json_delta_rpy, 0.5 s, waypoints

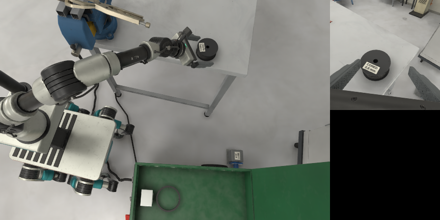R 677 494 932, 61 49 -63, 59 -81 -6, 128. Camera 637 -85 1790, -7 30 -95, 97 23 0

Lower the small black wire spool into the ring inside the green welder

{"arm": {"position": {"x": 1.5, "y": 41.4, "z": 1.5}, "rotation": {"roll": -2.7, "pitch": -2.4, "yaw": 5.9}}}
